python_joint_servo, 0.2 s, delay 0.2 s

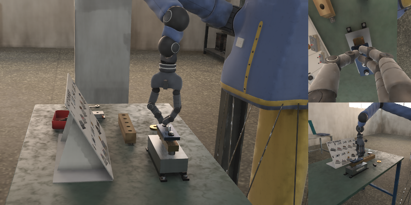R joints 112 2 -111 106 -65 15 43, 621 186 158, 0 1 -100, -87 50 0, 0, tips 0 -11 176, 15 7 176, -15 5 177. Torso joints 724. Base. Camera 1184 1356 604, -39 -88 -29, -92 39 5
arm.servo_j([1.952, 0.031, -1.930, 1.845, -1.132, 0.268, 0.754])
arm.gripper.move(0.000)
arm.move_thumb(0.000, -0.011, 0.176)
arm.move_index(0.015, 0.007, 0.176)
arm.move_middle(-0.015, 0.005, 0.177)
torso.move(0.724)
base.move(0.000, 0.000, 0.000)

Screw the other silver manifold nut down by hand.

arm.servo_j([1.879, 0.052, -1.850, 1.841, -1.235, 0.222, 1.542])
arm.move_thumb(0.000, -0.009, 0.175)
arm.move_index(0.015, 0.006, 0.176)
torso.move(0.725)
